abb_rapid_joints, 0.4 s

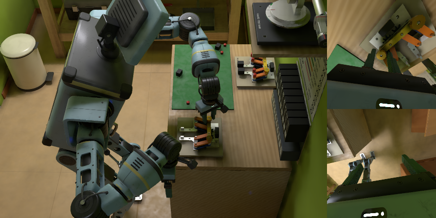R joints 108 87 -69 133 -80 101 -133, 329 -383 222, 0 0 -100, 0 -100 0, 110. L joints 113 14 -101 93 -92 78 -160, 476 17 74, 0 0 -100, -85 -52 0, 32. Torso joints 428. Base. Camera 417 -1182 1563, -7 64 -76, 100 5 -5
T_ROB_R: MoveAbsJ [107.8,87.3,-68.8,133.4,-80.0,100.8,-133.0], vmax, fine, tool0;
T_ROB_R: g_MoveTo 110.0;
T_ROB_L: MoveAbsJ [112.8,14.4,-101.4,92.6,-92.3,78.1,-159.7], vmax, fine, tool0;
T_ROB_L: g_MoveTo 32.3;
Set_torso [427.5];
Set_base [0.0,0.0,0.0];

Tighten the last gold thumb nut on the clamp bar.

T_ROB_R: MoveAbsJ [107.7,87.3,-68.9,133.4,-80.2,100.7,-133.0], vmax, fine, tool0;
T_ROB_L: MoveAbsJ [112.1,14.5,-100.4,92.4,-92.8,79.1,-108.4], vmax, fine, tool0;
Set_base [-0.1,0.1,0.0];
